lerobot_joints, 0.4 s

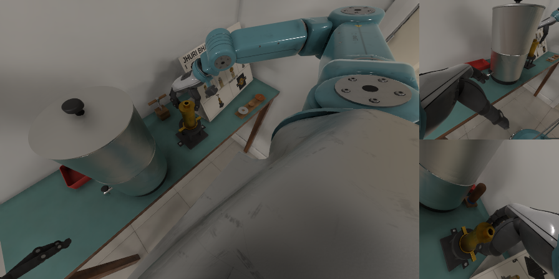R joints 85 82 -85 130 66 -51 29, 437 -288 188, 0 0 -100, 90 44 0, 51, tips 16 15 124, 22 81 125, 4 80 126. L joints -25 57 15 137 86 -50 16, 313 205 152, -22 -63 -75, -94 33 0, 96, tips 15 12 123, 21 -106 124, 4 -106 125. Torso joints 268. Base. Camera 129 -52 569, 35 -40 -85, -76 -65 0
{"right_j1.pos": 85.2, "right_j2.pos": 82.3, "right_j3.pos": -84.9, "right_j4.pos": 130.4, "right_j5.pos": 65.6, "right_j6.pos": -51.0, "right_j7.pos": 29.3, "right_grip.pos": 53, "right_thumb_x.pos": 15.6, "right_thumb_y.pos": 14.6, "right_thumb_z.pos": 124.3, "right_index_x.pos": 21.9, "right_index_y.pos": 80.8, "right_index_z.pos": 125.4, "right_middle_x.pos": 3.9, "right_middle_y.pos": 80.1, "right_middle_z.pos": 125.6, "left_j1.pos": -24.8, "left_j2.pos": 56.9, "left_j3.pos": 15.0, "left_j4.pos": 137.2, "left_j5.pos": 86.2, "left_j6.pos": -50.0, "left_j7.pos": 16.1, "left_grip.pos": 100, "left_thumb_x.pos": 15.1, "left_thumb_y.pos": 12.0, "left_thumb_z.pos": 123.1, "left_index_x.pos": 21.2, "left_index_y.pos": -105.6, "left_index_z.pos": 124.2, "left_middle_x.pos": 4.1, "left_middle_y.pos": -106.2, "left_middle_z.pos": 125.3, "t1.pos": 268.2, "forward.pos": 0.0, "left.pos": 0.0, "turn_left.pos": 0.0}

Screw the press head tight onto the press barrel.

{"right_j1.pos": 87.2, "right_j2.pos": 70.3, "right_j3.pos": -87.6, "right_j4.pos": 138.0, "right_j5.pos": 43.6, "right_j6.pos": -86.3, "right_j7.pos": 89.0, "right_grip.pos": 37, "right_thumb_x.pos": 17.6, "right_thumb_y.pos": 48.7, "right_thumb_z.pos": 115.4, "right_index_x.pos": 19.9, "right_index_y.pos": 56.8, "right_index_z.pos": 120.4, "right_middle_x.pos": 4.1, "right_middle_y.pos": 66.1, "right_middle_z.pos": 122.6, "left_j1.pos": -24.8, "left_j2.pos": 56.9, "left_j3.pos": 14.9, "left_j4.pos": 137.2, "left_j5.pos": 86.0, "left_j6.pos": -50.0, "left_j7.pos": 16.3, "left_grip.pos": 100, "left_thumb_x.pos": 15.1, "left_thumb_y.pos": 11.9, "left_thumb_z.pos": 123.1, "left_index_x.pos": 21.2, "left_index_y.pos": -105.6, "left_index_z.pos": 124.3, "left_middle_x.pos": 4.1, "left_middle_y.pos": -106.1, "left_middle_z.pos": 125.3, "t1.pos": 268.0, "forward.pos": -0.1, "left.pos": -0.2, "turn_left.pos": 0.0}
